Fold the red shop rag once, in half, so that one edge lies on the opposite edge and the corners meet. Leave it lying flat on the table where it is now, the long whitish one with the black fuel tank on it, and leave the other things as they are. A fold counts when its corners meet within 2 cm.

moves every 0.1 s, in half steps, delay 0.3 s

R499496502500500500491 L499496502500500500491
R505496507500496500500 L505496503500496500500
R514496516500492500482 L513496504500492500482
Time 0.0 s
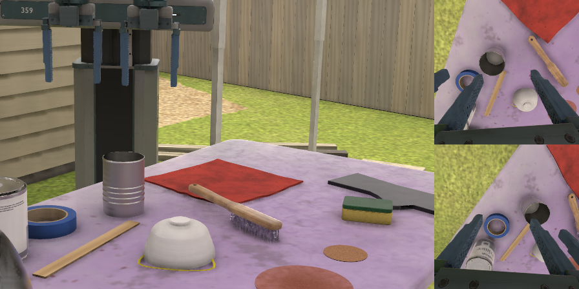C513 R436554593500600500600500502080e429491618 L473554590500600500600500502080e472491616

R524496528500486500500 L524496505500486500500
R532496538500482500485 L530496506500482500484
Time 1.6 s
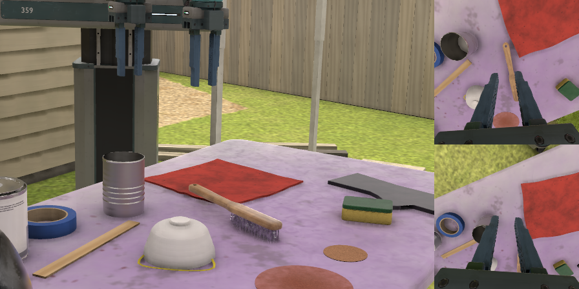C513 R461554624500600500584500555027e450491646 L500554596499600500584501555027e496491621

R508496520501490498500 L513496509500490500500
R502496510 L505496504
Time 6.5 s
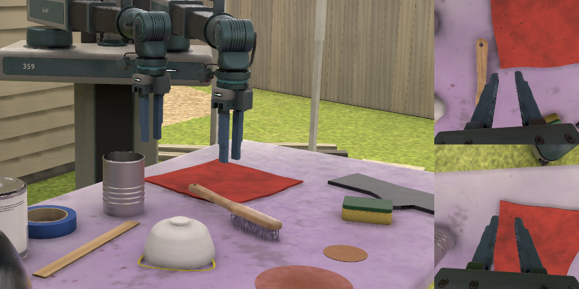C513 R469595639500600500566500576027e456532661 L512595601500600500566500575027e506532625

R497554501e500544500 L499554502e501544498
R499550502e500544500 L499550502e501544498
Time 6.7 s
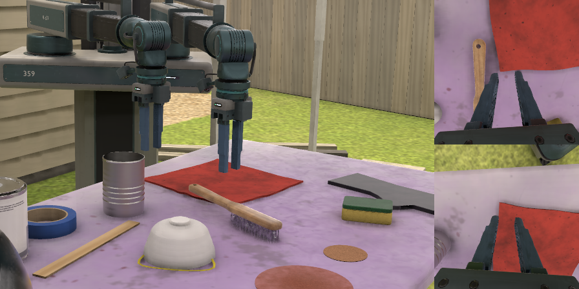C513 R469599639500600500566500576027e456534661 L512599601500600500566500575027e506534625

R499542502e500544500 L499542502e501544498
R499530502e500534500 L499530502e501534498
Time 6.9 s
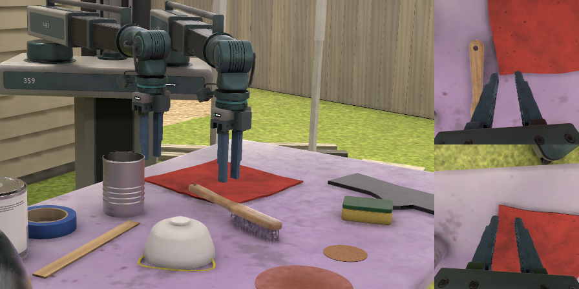C513 R469605639500600500566500576027e455542661 L512605600500600500566500575027e506542625

R499514502e500516500 L499512502e501516498
hold
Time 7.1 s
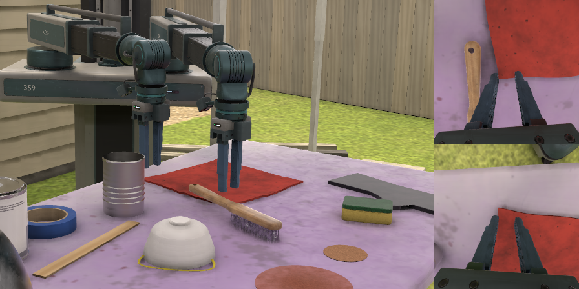C513 R469609639500600500566500576027e455545661 L512609601500600500566500575027e506545625

hold
hold
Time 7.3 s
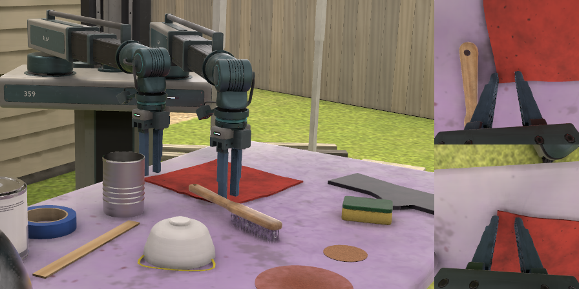C513 R469612639500600500566500576027e455549661 L512612600500600500566500575027e506549625

hold
L497498501
R499500502 L497500501
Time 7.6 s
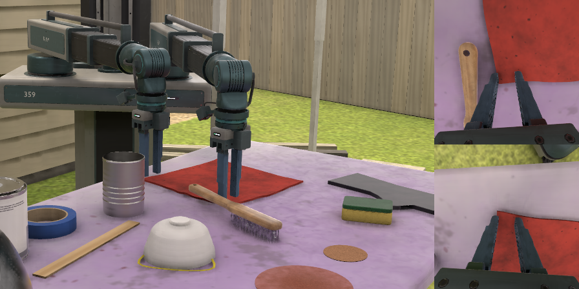C513 R469612639500600500566500576027e456549661 L512612601500600500566500575027e506549625

R499502502 L499502502
R499502502 L500502500
R497504501 L500502500
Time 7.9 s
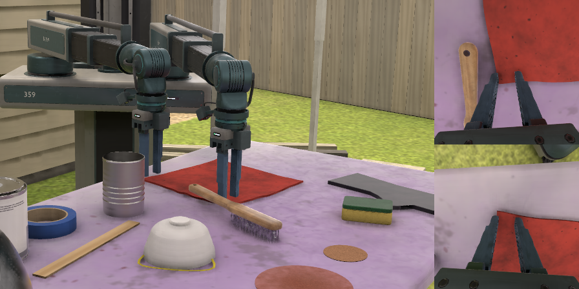C513 R469612639500600500566500576027e456549661 L512612601500600500566500575027e506549625

R497504501 L499504502
R499506502 L499506502
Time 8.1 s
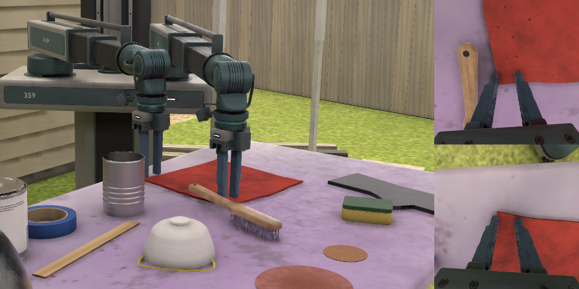C513 R469613639500600500566500576027e456550661 L512613600500600500566500575027e506550625

R499506502 L499506502
R499506502 L499506502
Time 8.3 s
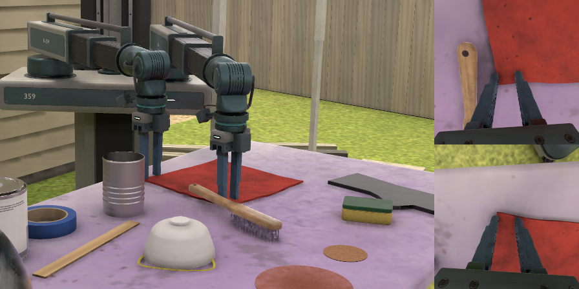C513 R469614639500600500566500576027e455550661 L512614600500600500566500575027e506550625

R499496502 L499496502
hold
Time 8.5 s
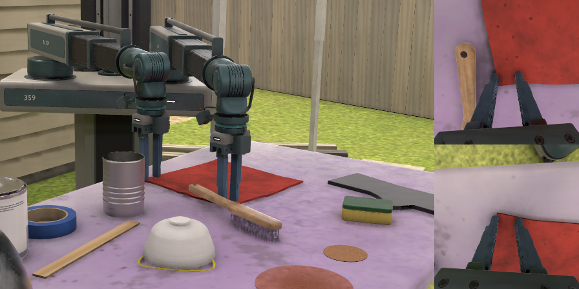C513 R469615639500600500566500576027e455551661 L512615600500600500566500575027e506551625

hold
R499498502
